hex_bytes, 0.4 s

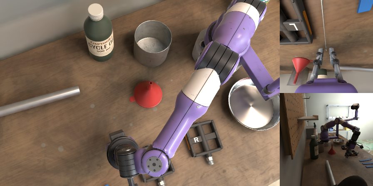R -17 713 118, -12 94 33, -94 0 -35, 17. Camera 739, 5 94 33, 100 -5 0

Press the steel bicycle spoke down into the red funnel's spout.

82E7E0858800800800CC0
